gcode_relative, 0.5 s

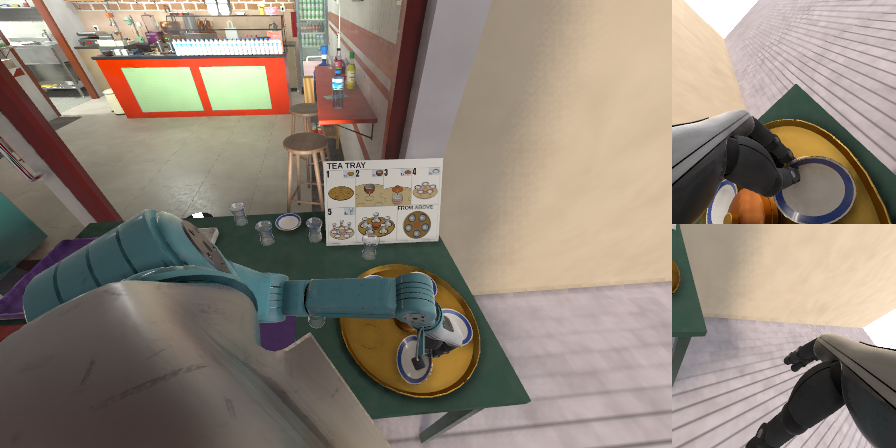R 383 -277 211, 0 0 -100, 100 0 0, 96, tips 15 -12 123, 21 106 124, 4 106 125. L 387 111 88, -12 8 -99, -84 52 14, 0, tips 16 -38 124, 22 -50 125, 4 -51 124. Base. Head 52 42. Camera 85 66 673, 46 59 -67, 79 -62 0

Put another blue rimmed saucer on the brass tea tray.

T2 G91 G1 X4.9 Y-1.9 Z-10.3
T2 M100 (thumb) 0.1 3.5 1.3
T2 M100 (index) 0.4 -2.7 1.3
T2 M100 (middle) -0.2 -1.3 1.3
